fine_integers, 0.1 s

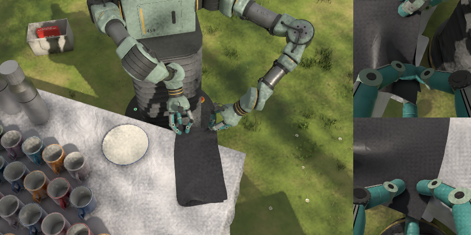R 411 26 12, 61 4 -79, -35 -88 -31, 17, tips 0 -19 147, 13 8 147, -13 7 147. L 423 149 23, -9 -64 -76, -91 -26 32, 1, tips 0 9 143, 8 4 141, -5 -6 144. Camera 1193 -54 1278, -56 4 -83, 15 99 -5
41056,2579,1180,-27281,6552,-9234,1675,0,-1872,14672,1337,763,14679,-1309,735,14698,42265,14908,2287,20601,-13861,3971,88,0,920,14330,751,372,14062,-472,-612,14350

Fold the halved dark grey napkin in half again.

40753,2549,1257,-27287,6552,-9242,770,0,-1418,14670,839,511,14679,-806,432,14700,42282,14880,2278,20599,-13863,3971,2078,0,-1081,13004,-1811,1081,12137,1985,1189,12038
